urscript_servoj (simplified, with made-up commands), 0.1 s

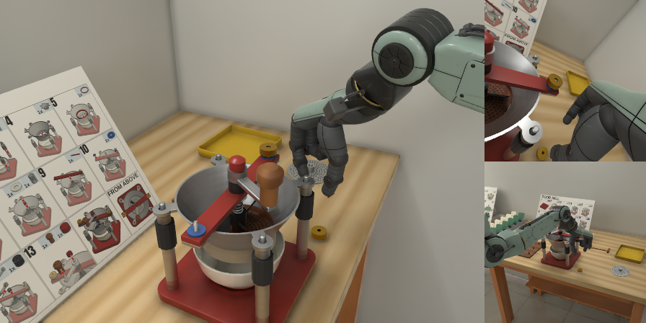R joints 6 10 89 -11 -63 18, 646 -79 123, 0 0 -100, 92 -39 0, 26, tips 19 25 149, 20 87 150, 8 53 83, -13 50 74. Torso joints 840. Base. Camera 387 444 482, 53 -68 -50, -80 -61 -2
servoj([0.1105, 0.1670, 1.5492, -0.1902, -1.0969, 0.3208])
rq_move(198)
set_thumb([0.019, 0.025, 0.149])
set_index([0.020, 0.087, 0.150])
set_middle([0.008, 0.053, 0.083])
set_ring([-0.013, 0.050, 0.074])
set_torso([0.840])
set_base([0.000, 0.000, 0.0000])

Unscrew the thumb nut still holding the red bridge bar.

servoj([0.0265, 0.2306, 1.6018, -0.3613, -1.3023, 0.6090])
rq_move(196)
set_thumb([0.020, 0.024, 0.149])
set_index([0.019, 0.088, 0.150])
set_middle([0.008, 0.053, 0.088])
set_ring([-0.013, 0.048, 0.079])
